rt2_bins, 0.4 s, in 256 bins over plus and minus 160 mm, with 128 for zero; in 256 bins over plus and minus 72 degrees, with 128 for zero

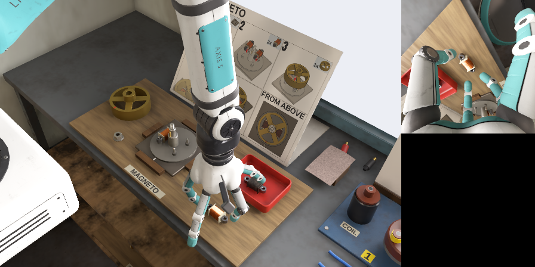R 442 -100 63, 0 0 -100, 0 100 0, 63, tips 0 -49 147, 106 -34 134, 20 28 147, -20 28 147, -106 -34 133. Camera 40 -462 817, 49 50 -71, 70 -71 -1

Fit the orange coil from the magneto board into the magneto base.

0 128 128 122 128 128 128 153 128 128 128 128 128 128 128 128 128 128 128 128 128 128 128
